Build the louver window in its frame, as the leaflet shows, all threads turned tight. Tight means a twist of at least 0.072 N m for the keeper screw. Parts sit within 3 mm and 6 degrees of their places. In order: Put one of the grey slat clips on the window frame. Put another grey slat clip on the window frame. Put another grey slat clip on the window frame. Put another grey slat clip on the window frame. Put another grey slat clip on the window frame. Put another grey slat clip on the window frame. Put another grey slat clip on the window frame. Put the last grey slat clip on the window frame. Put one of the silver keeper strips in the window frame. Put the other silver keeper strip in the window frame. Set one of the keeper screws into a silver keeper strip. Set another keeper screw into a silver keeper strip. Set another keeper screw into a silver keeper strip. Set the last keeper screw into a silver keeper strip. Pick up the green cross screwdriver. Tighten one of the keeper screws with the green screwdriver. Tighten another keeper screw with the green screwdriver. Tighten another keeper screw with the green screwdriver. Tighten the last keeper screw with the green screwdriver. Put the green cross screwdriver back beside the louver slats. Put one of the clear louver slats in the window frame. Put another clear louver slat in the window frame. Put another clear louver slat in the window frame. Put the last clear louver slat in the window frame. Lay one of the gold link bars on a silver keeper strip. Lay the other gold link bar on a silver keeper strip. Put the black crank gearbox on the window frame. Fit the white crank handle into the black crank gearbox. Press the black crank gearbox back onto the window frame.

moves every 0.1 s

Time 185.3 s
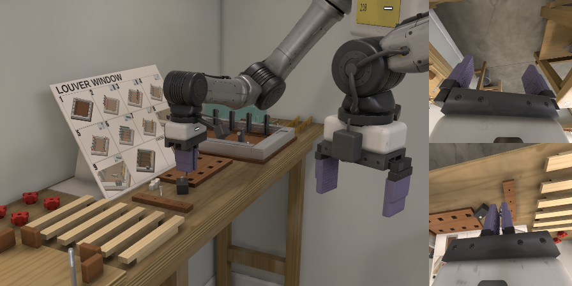C516 R481590512499600499453499412008e527556579 L546567409500600500566500425094e603485363

R511486542e508501539
R514498551
R513500551
R512500550
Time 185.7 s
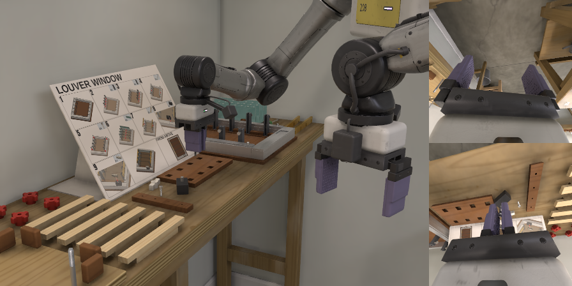C516 R485586532499600499453499412008e533557597 L546567409500600500566500425094e603485363

R511500550
R511501552
R512501553e521488547
R512500553
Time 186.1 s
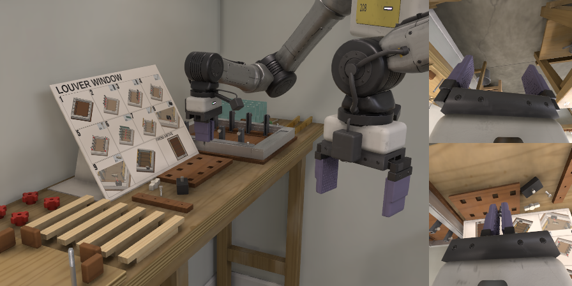C516 R490586554499600499453499412008e542554616 L546567409500600500566500425094e603485363

R511499553
R511499552
R513499551
R514500551
